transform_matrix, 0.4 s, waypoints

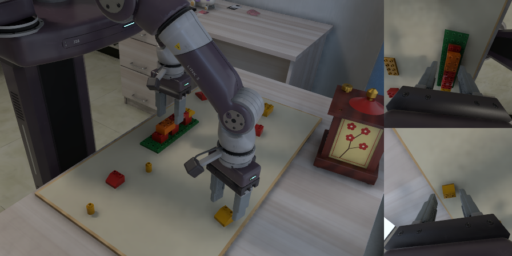R 584 -107 59, 1 1 -100, -97 26 0, 53. L 308 51 83, 0 0 -100, -100 -1 0, 49. Base. Camera 791 -567 583, -46 69 -57, 81 58 5
right matrix: -0.258 -0.966 0.006 0.584 -0.966 0.258 0.005 -0.107 -0.007 -0.005 -1.000 0.059; gripper: 0.053
left matrix: 0.010 -1.000 0.003 0.308 -1.000 -0.010 -0.001 0.051 0.001 -0.003 -1.000 0.083; gripper: 0.049
base: 0.000 0.000 0.000

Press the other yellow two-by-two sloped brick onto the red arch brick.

right matrix: -0.258 -0.966 0.006 0.585 -0.966 0.258 0.004 -0.106 -0.006 -0.005 -1.000 0.058
left matrix: 0.108 -0.994 -0.003 0.421 -0.994 -0.108 -0.001 0.164 0.001 0.003 -1.000 0.076; gripper: 0.054
